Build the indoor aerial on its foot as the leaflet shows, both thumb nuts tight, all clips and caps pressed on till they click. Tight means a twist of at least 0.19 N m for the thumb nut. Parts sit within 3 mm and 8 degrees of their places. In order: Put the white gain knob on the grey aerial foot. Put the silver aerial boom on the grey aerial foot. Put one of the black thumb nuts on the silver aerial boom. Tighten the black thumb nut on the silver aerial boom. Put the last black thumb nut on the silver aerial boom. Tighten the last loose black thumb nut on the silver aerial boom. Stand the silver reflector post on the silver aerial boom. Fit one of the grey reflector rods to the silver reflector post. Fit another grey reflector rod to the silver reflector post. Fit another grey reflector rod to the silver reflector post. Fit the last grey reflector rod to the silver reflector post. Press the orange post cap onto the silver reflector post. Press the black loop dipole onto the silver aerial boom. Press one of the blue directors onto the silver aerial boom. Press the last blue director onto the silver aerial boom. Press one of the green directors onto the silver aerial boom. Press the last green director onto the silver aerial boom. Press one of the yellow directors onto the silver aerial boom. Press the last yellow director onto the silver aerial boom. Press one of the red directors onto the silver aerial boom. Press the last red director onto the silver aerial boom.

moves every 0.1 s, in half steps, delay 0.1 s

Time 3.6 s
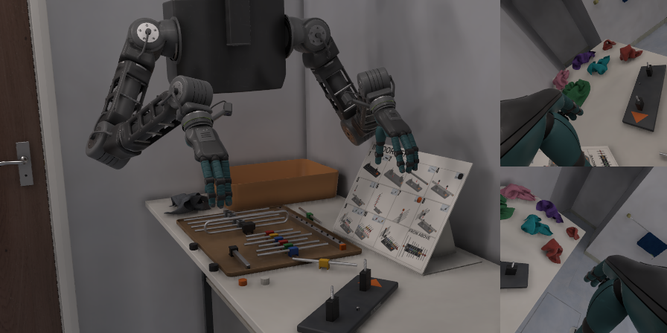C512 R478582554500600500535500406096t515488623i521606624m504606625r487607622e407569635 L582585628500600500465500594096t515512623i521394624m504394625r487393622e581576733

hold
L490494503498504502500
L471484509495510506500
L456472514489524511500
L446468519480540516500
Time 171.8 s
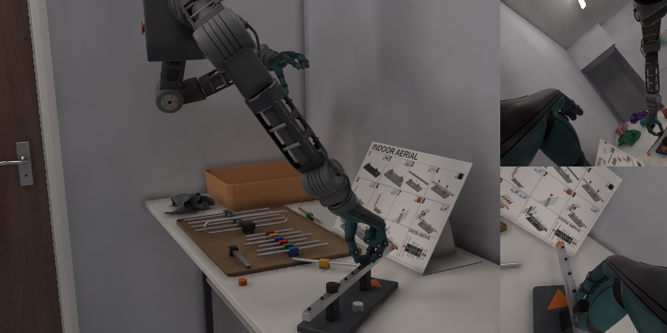C512 R559628583501600500595499531017t515531624i524560625m507564626r490543556e485507566 L530537744534571438466571562096t515512623i521394624m504394625r487393622e424551797

R500496498500482500500t500497500i500503500m500503500
R500494498500474500500t500495500i500505500m500505500
R500494498500470500500t500491500i500510500m500508499r500499504
R498498500500468500500t500494500m500505499r500499505
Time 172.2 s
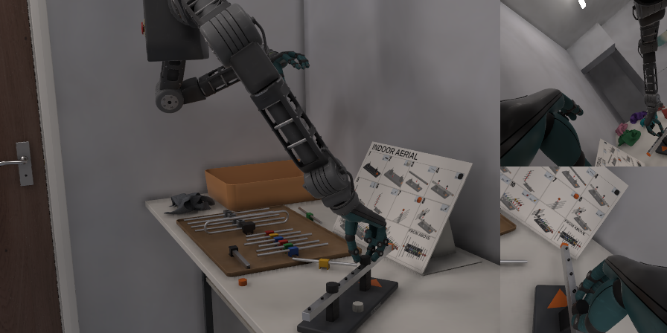C512 R559627582501600500590499544026t515526624i524565625m506569626r491542557e490504567 L530537744534571438466571562096t515512623i521394624m504394625r487393622e424551797

R498500502502460500500t500497500r500498506
R500500502502432500500r500499505
R500500500502406502500r499500504
R500500498500396502500
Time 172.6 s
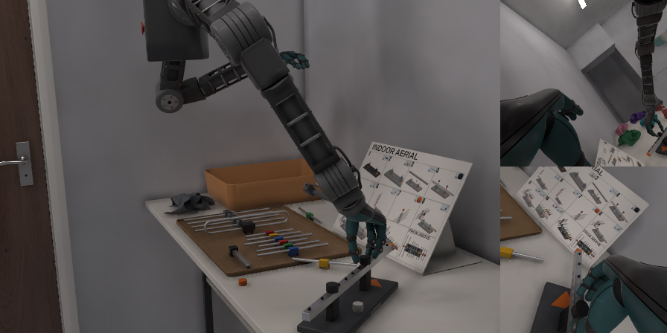C512 R559627582502600500565498576036t515521624i524572625m506572625r491540564e497506570 L530538744534571438466571562096t515512623i521394624m504394625r487393622e424551797

R498502498500394502500r500500501e569544553
R500506498502392502500m500499500
R504506498502404500500
R502506502502444500500
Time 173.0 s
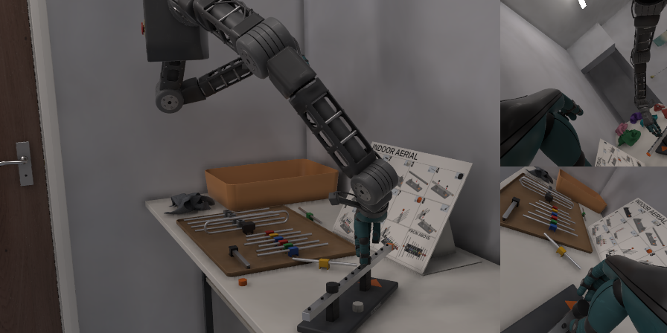C512 R559628582501600501494499600036t515521624i524572625m506572625r490540566e511516583 L530538744534571438466571562096t515512623i521394624m504394625r487393622e424552797

hold
hold
hold
hold
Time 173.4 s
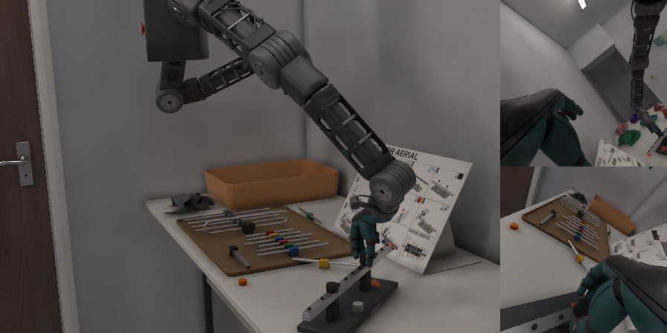C512 R559628582501600501479499598036t515521624i524572625m506572625r490540566e512518586 L530538744534571438466571562096t515512623i521394624m504394625r487393622e424552797

hold
hold
R502500502
hold
hold
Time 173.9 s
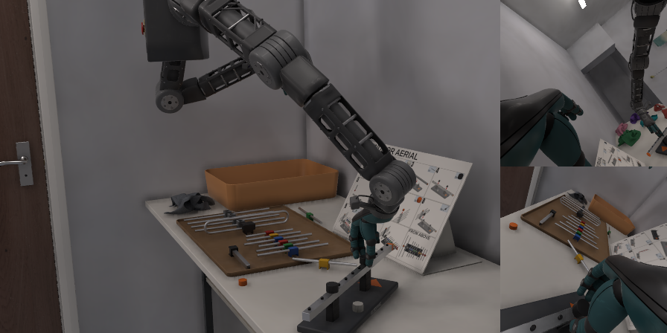C512 R559628582501600502479499598036t515521624i524572625m506572625r490540566e512518586 L530538744534571438466571562096t515512623i521394624m504394625r487393622e424552797

hold
R500500500500502500500t500505500i500495500m500495500
R500500502500506500500
R500500500498508500500t500505500i500495500m500495500
R500500500498510500500t500504500i500495500m500495500
R500500500500516500500t500504500i500495500m500495500
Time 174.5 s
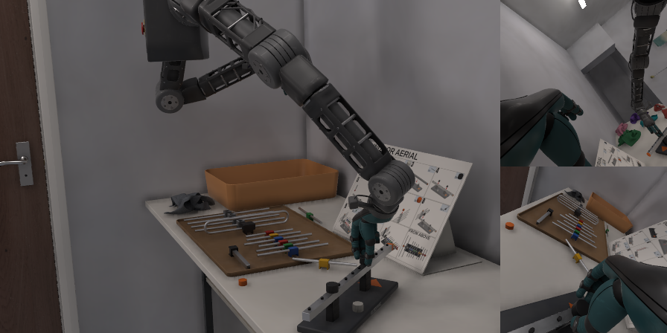C512 R559628583501600501483499599025t515527624i524567625m506566625r490540566e511517584 L530538744534571438466571562096t515512623i521394624m504394625r487393622e424552797

R498500500500524500500t500504500i500495500m500495500
R498500500500538500500t500499500i500495500m500499500
R498500500500556500500i499495500
R498502500500572500500t501505499i499499500m500497499
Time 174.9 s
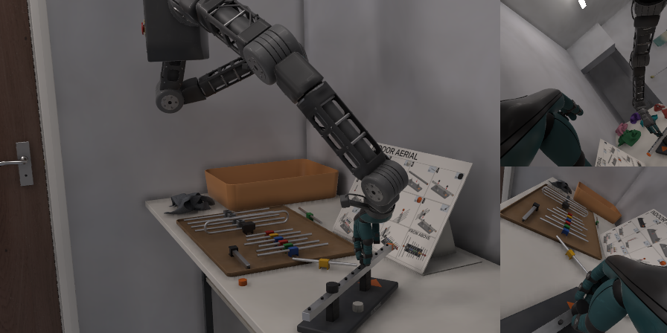C512 R559628583501600501506499600020t514527625i524561626m506563626r490540566e506513578 L530537744534571438466571562096t515512623i521394624m504394625r487393622e424552797

R498500500498584500500t501512497i499498499m500494498r500500499
R500500500498588498500t501517496i499494498m499491497r500500497
R500500500498588498500t501517495i499492497m499490496
R500500500500576498500r500500497
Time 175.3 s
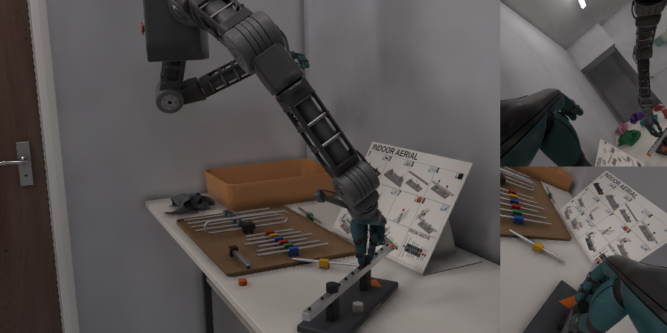C512 R559629583501600500561499579017t515530624i524559625m506563626r490540564e496506570 L530538744534571438466571562096t515512623i521394624m504394625r487393622e424552797

R502498500500564498500m500490496r500500497
R502498498500556498500t502514496i499495498
R500498498498538500500t501511497i499497499m500492497r500500497
hold
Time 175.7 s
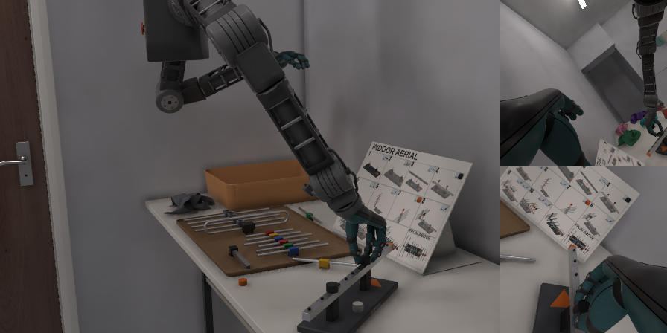C512 R559629583501600500591499542016t515530624i524559625m507563626r490540560e489505567 L530537745534571438466571562096t515512623i521394624m504394625r487393622e424552797

R500500498500502500500t501512497i499495498m499491496r500501497
Rt501514496i499494498m499490496
Rt502515496i498493498m499489496
Rt501513496i499495498m500491496r500501499
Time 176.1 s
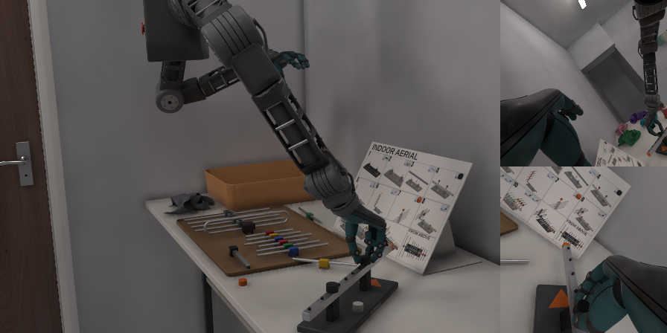C512 R559629583501600500591499541016t515530624i524559625m506563626r490541557e489505567 L530537744534571438466571562096t515512623i521394624m504394625r487393622e424552797

R500498498500498500500t500505499i500498499m500496499
R500496498500494500500t500499500i500501500m500501500r500500501
R500492498500474500500t500497500i500503500m500503500r500499501
R500492500500452500500t499495500i500504500m500504500
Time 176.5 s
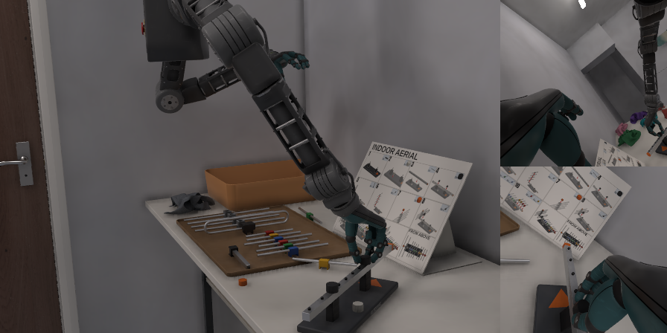C512 R559628583501600500589499545019t516529625i524561625m506565626r490542557e490505567 L530538744534571438466571562096t515512623i521394624m504394625r487393622e424552797

R500494500500432500500t499491500i500511500m500508499r500499503
R498500500502414502500t500494500m500506499r500499506
R498500498502404502500t500498500i499506500r500499506
R500500498502402502500r500500505
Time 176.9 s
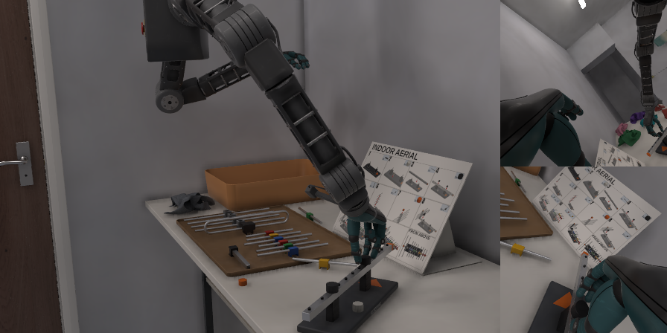C512 R559627582502600500554499584036t515521624i524572625m506572625r490540562e499508572 L530538744534571438466571562096t515512623i521394624m504394625r487393622e424552797

R500504500502402502500
R502510502500400502500
R502508502500426500500r500500501
R504504502502464500500
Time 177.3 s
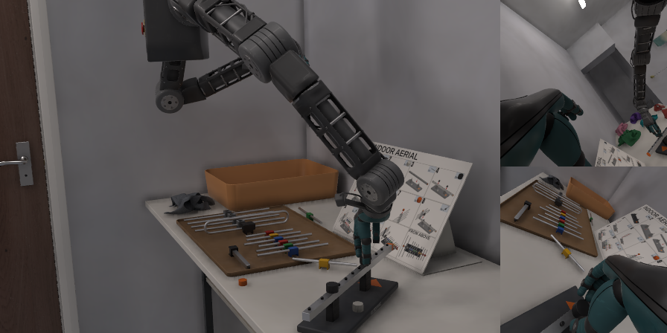C512 R559628582501600501487499599035t515522625i523572625m506572625r490540565e511517584 L530538744534571438466571562096t515512623i521394624m504394625r487393622e424552797

hold
R500502502
hold
Rt500502500m500499500
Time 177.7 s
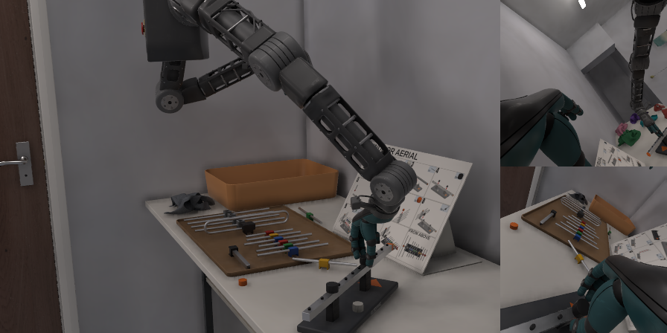C512 R559629583501600502478499598035t515522625i523572625m506572625r490540566e512519586 L530538744534571438466571562096t515512623i521394624m504394625r487393622e424552797

R500500500500502500500t500505500i500496500m500495500
R500500502500506500500t500505500
R498500502500508500500t500505500i500496500m500495500
R498500500500508500500t500505500i500496500m500495500
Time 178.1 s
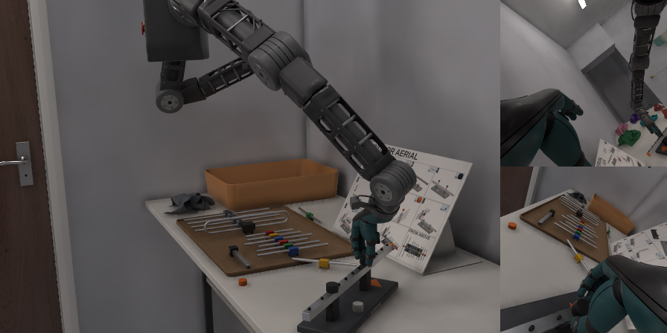C512 R559628583500600501481499598027t515526625i523568625m506568625r490540566e511518585 L530538744534571438466571562096t515512623i521394624m504394625r487393622e424552797

R500500500500512500500t500499500i500496500m500495500
R500500502500520500500t500499500i500496500m500495500
R500500502498534500500i500496500m500495500
R498500500498552500500i500496500m500495500
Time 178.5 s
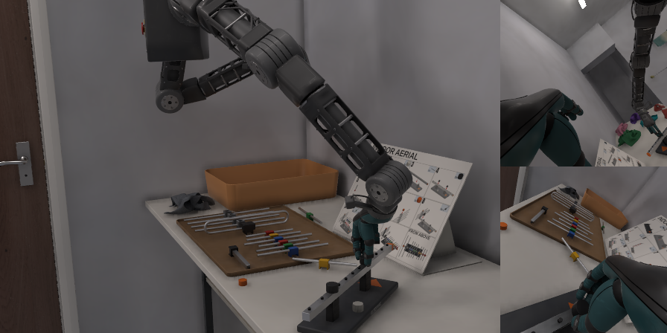C512 R559629583500600501493499600022t514526625i523564625m506562625r490540566e508516581 L530537744534571438466571562096t515512623i521394624m504394625r487393622e424552797

R498500500500572500500i500496500m500501500
R496500498500588498500i500495500m500501499
R498500498498596498500i500495500e448458453
R500500498498598498500t501506499i500499499m500496499
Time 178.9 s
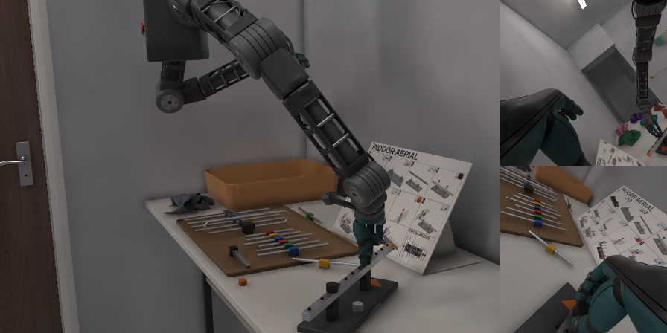C512 R559629583501600501546499589020t514526625i524559626m506564626r490540566e498508571 L530538744534571438466571562096t515512623i521394624m504394625r487393622e424552797

R500500498498580500500t501512497i499497498m500493498r500500498
R498498496500554500500t502517496i499495498m500491497r500500497
R500498498500536498500t502515496i499493498m500489496r500500497
R502498498498530498500r500500497
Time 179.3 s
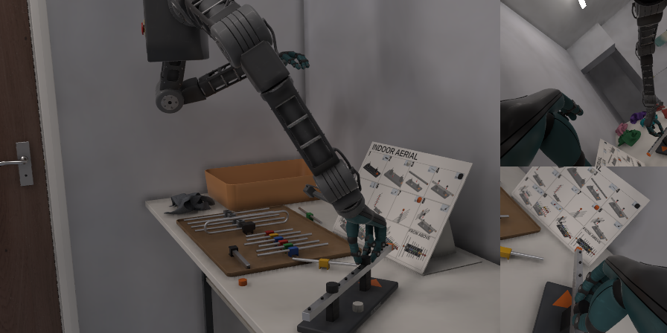C512 R559629583501600500583499555016t515530624i524558625m507563626r490540564e491505568 L530537744534571438466571562096t515512623i521394624m504394625r487393622e424552797

R502498498498528500500r500500497
R502500498500528500500t501514496r500500497
R502500498500526500500r500500497
R500498498500518500500
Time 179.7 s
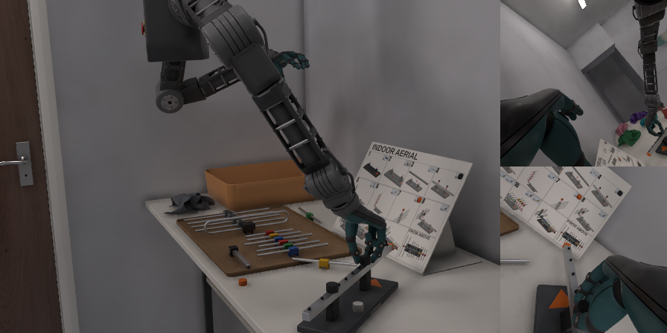C512 R559629583501600500594499535016t515530624i524558625m507563626r490540559e487506566 L530537744534571438466571562096t515512623i521394624m504394625r487393622e424552797

Rr500501498
hold
hold
R500496498498498500500t500509498i499497499m499493498
